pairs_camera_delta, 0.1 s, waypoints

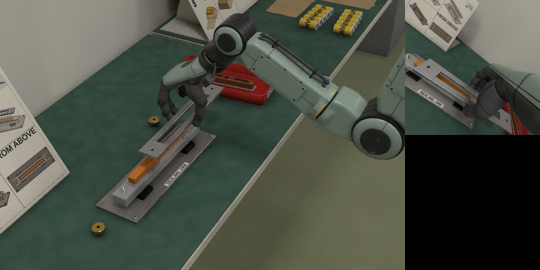R -42 -43 1342, 4 79 61, -87 -27 41, 42, tips 19 25 148, 31 86 150, 8 86 149, -13 52 68. Camera 1737, -4 -79 -61

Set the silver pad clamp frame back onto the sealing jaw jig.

position x=-39 y=+26 z=-32 rotation rx=-0.1 ry=-2.7 rz=-2.1 grip=-15 thumb thumb_x=+2 thumb_y=+19 thumb_z=-3 index index_x=-1 index_y=-10 index_z=-2 middle middle_x=+0 middle_y=-9 middle_z=-2 ring ring_x=+0 ring_y=-1 ring_z=+0
